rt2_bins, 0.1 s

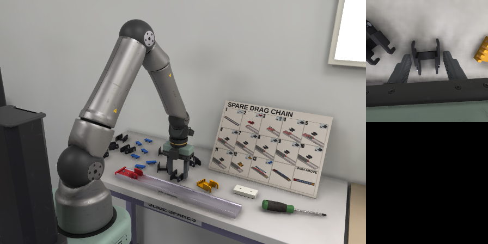R 470 -49 23, 0 0 -100, 3 -100 0, 56. Base. Camera -469 -567 603, 83 45 -32, 48 -88 2

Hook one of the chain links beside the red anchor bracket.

0 128 128 128 128 128 128 127 128 128 128
